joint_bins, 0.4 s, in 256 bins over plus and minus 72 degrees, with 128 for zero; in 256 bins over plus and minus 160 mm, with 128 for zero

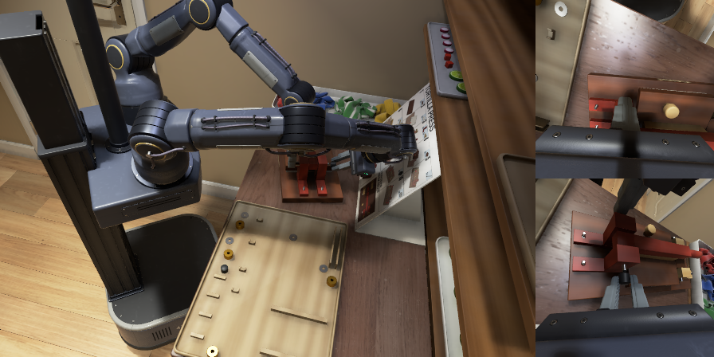R joints 30 67 28 49 -13 94 6, 540 -266 850, -36 58 -73, 31 81 50, 17. L joints -52 72 -7 65 -8 58 33, 416 -217 852, 0 0 -100, 36 93 0, 0. Torso joints 505. Base. Camera 1 -945 1601, 30 65 -70, 92 -39 3

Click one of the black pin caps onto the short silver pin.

129 126 128 134 128 125 128 0 128 128 128 128 128 128 128 1 128 128 128 128
